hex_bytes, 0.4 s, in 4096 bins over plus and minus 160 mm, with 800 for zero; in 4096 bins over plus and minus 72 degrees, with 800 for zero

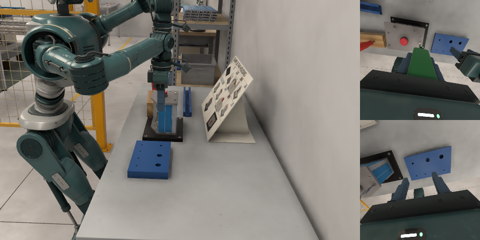R -50 388 1060, 0 100 0, -1 0 -100, 60. L -55 290 1223, 1 100 0, -10 0 -100, 42. Base. Camera 1390, 1 39 92, 100 -4 0

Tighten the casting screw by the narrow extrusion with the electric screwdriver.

80080080080080080074D80F7AA70E800800800B62800800800
